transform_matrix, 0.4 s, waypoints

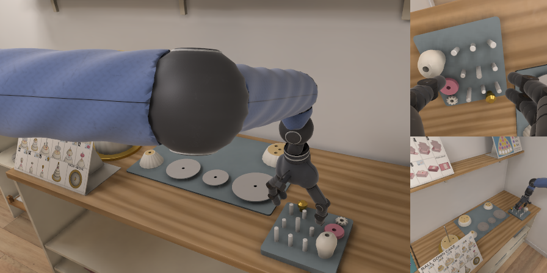R 695 -754 118, 15 1 -99, 26 96 5, 102, tips 0 -67 177, 15 58 178, -15 58 178. Base. Camera -64 -999 788, 72 49 -49, 52 -85 -10
matrix: -0.953 0.263 0.152 0.695 0.268 0.963 0.012 -0.754 -0.144 0.052 -0.988 0.118; gripper: 0.102; thumb: 0.000 -0.067 0.177; index: 0.015 0.058 0.178; middle: -0.015 0.058 0.178
base: 0.000 0.000 0.000

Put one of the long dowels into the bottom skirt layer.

matrix: -0.951 0.256 0.174 0.697 0.264 0.964 0.020 -0.753 -0.162 0.065 -0.985 0.093; gripper: 0.071; thumb: 0.000 -0.053 0.177; index: 0.015 0.038 0.178; middle: -0.015 0.039 0.178
